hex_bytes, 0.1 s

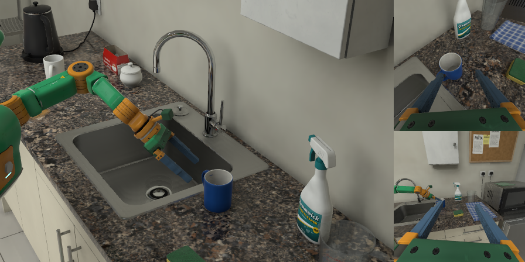R -395 614 821, 92 7 39, 38 13 -92, 80. L -8 825 1253, 73 67 -14, -20 1 -98, 80. Camera 1859, 1 49 87, 100 -1 0

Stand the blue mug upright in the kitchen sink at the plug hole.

80080080080080080000082C806859800800800200
